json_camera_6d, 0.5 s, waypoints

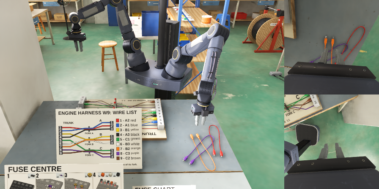R -459 -329 1582, 0 85 52, -97 -12 21, 23. L 322 159 1206, 0 85 52, 99 -8 14, 23. Base. Camera 878, 0 -85 -52
{"right": {"position": [-0.459, -0.329, 1.582], "rotation": [-0.243, 0.504, -0.829, -0.970, -0.124, 0.210], "gripper": 0.023}, "left": {"position": [0.322, 0.159, 1.206], "rotation": [-0.163, -0.514, 0.842, 0.987, -0.084, 0.140], "gripper": 0.023}, "base": [0.000, 0.000, 0.000]}

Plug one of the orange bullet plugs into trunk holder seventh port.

{"right": {"position": [-0.459, -0.329, 1.582], "rotation": [-0.244, 0.505, -0.828, -0.970, -0.123, 0.210], "gripper": 0.023}, "left": {"position": [0.328, 0.237, 1.261], "rotation": [-0.170, -0.440, 0.882, 0.985, -0.092, 0.144], "gripper": 0.023}, "base": [0.000, 0.000, 0.000]}
